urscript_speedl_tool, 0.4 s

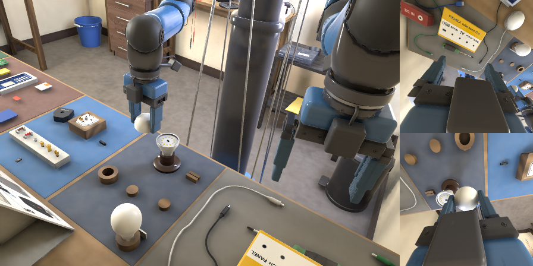R -95 452 633, -1 100 0, -82 -1 57, 55. L 185 288 299, 0 100 0, -95 0 30, 94. Base. Camera 570, 5 60 80, 100 -9 0

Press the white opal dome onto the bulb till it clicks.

speedl(in_tool([0.028, -0.119, 0.002, 0.00, 0.00, 0.00]), a=5) # right
rq_move(120) # right
speedl(in_tool([0.000, 0.000, 0.000, 0.00, 0.00, 0.00]), a=5) # left
rq_move(0) # left
set_base([0.000, 0.000, 0.000])
